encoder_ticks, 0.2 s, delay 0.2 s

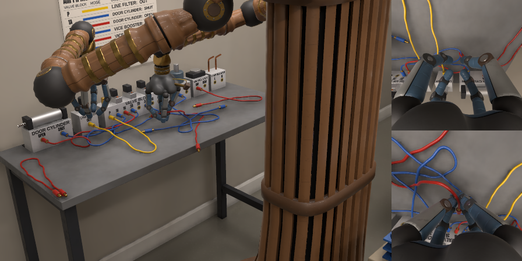R joints 24 72 -103 103 67 -81 21, 592 25 57, 3 1 -100, 48 88 2, 1, tips 0 -5 181, 8 6 183, -1 16 175, -10 4 181. L joints 60 66 -87 109 65 -98 1, 649 306 148, 5 0 -100, -71 70 -3, 33, tips 0 26 179, 26 0 179, 0 -27 179, -27 0 179. Torso joints 383. Base. Camera -836 1109 766, 69 -60 -40, -67 -74 -4
2324,2864,880,3216,2812,1122,2283,1,0,-5,181,8,6,183,-1,16,175,-10,4,181,2731,2796,1053,3287,2792,935,2064,33,0,26,179,26,0,179,0,-27,179,-27,0,179,383,0,0,2048

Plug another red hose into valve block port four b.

2320,2873,868,3223,2817,1134,2245,0,0,13,171,-19,0,168,0,4,169,13,0,166,2732,2796,1052,3286,2791,935,2063,33,0,25,179,26,0,179,0,-27,179,-27,0,179,384,0,0,2048
